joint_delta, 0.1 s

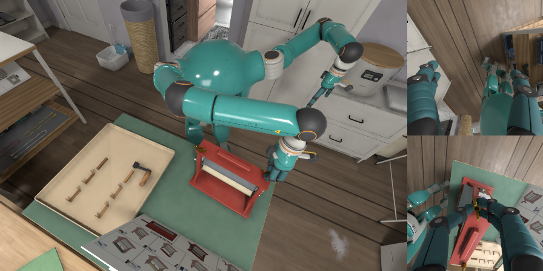R joints 136 34 -88 62 117 -96 81, 537 10 238, 0 -1 -100, 92 -39 0, 6, tips 0 -11 145, 12 10 146, -12 12 147. L joints 113 137 -73 136 -62 98 -38, 240 420 182, 0 0 -100, 42 -91 0, 126, tips 0 75 145, 12 -74 147, -12 -74 147. Torso joints 427. Base. Camera 727 -286 782, -55 19 -81, 26 96 5

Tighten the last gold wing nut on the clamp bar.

R500500500499500499499505t500497500i500503500m500503500 B500500500
